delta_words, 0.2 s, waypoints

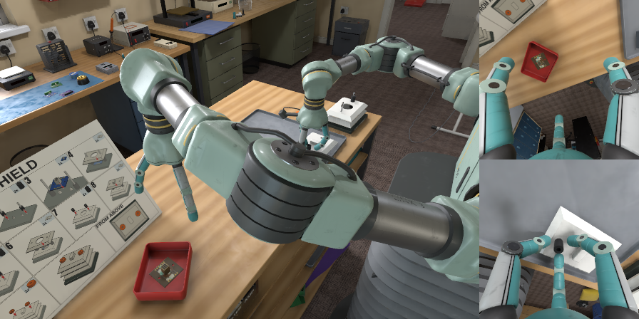R 198 618 828, 0 100 0, 65 0 76, 31, tips 0 -24 146, 20 12 146, -21 12 147. L -145 435 459, 0 100 0, 54 0 84, 142, tips 0 82 147, 71 -41 147, -71 -41 147. Base. Camera 655, -3 62 78, 100 5 0

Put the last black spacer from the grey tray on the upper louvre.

R right 0 close 8t500504500i496498500m504498500 L right 0 B500500500
